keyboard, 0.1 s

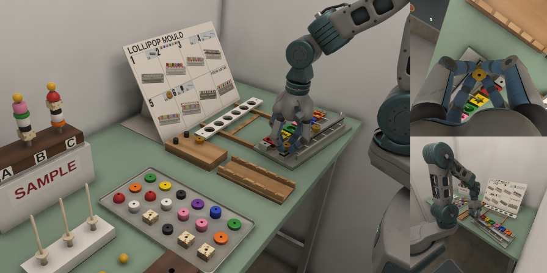R 247 525 836, 0 100 0, -61 0 79, 20, tips 0 -19 157, 21 0 157, 0 20 157, -19 0 157. Base. Camera 1434, 2 52 85, 100 -4 0

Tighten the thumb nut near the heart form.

> e9 x15
